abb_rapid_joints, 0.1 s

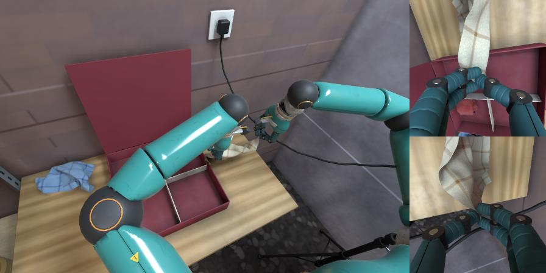R joints 138 65 -81 102 96 -88 68, 566 -125 931, 28 0 -96, 96 -1 28, 0, tips 0 -6 143, 12 7 146, -12 6 146. L joints 134 57 -75 98 95 -89 59, 563 67 934, 27 -6 -96, -94 21 -27, 0, tips 0 4 143, 12 -3 145, -12 -5 145. Torso joints 304. Base. Camera 232 289 1447, 57 -32 -75, -40 -91 8
T_ROB_R: MoveAbsJ [137.6,64.8,-81.4,101.9,96.0,-88.0,68.4], vmax, fine, tool0;
T_ROB_R: g_MoveTo 0.0;
T_ROB_R: Set_thumb [0.0,-5.9,143.5];
T_ROB_R: Set_index [11.5,6.6,145.6];
T_ROB_R: Set_middle [-11.5,6.2,145.8];
T_ROB_L: MoveAbsJ [134.5,57.1,-74.9,98.2,95.0,-89.5,59.1], vmax, fine, tool0;
T_ROB_L: g_MoveTo 0.0;
T_ROB_L: Set_thumb [0.0,4.4,143.1];
T_ROB_L: Set_index [11.5,-2.9,144.6];
T_ROB_L: Set_middle [-11.5,-5.0,145.4];
Set_torso [303.8];
Set_base [0.0,0.0,0.0];

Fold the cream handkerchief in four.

T_ROB_R: MoveAbsJ [138.5,69.2,-79.9,106.5,95.3,-88.0,66.6], vmax, fine, tool0;
T_ROB_R: Set_thumb [0.0,0.1,140.5];
T_ROB_R: Set_index [11.5,0.4,142.9];
T_ROB_R: Set_middle [-11.5,0.8,143.4];
T_ROB_L: MoveAbsJ [136.5,57.1,-74.6,101.9,93.3,-89.9,67.2], vmax, fine, tool0;
T_ROB_L: g_MoveTo 0.1;
T_ROB_L: Set_thumb [0.0,-1.4,140.3];
T_ROB_L: Set_index [11.5,0.4,143.2];
T_ROB_L: Set_middle [-11.5,0.2,143.3];
Set_base [0.0,0.1,0.0];
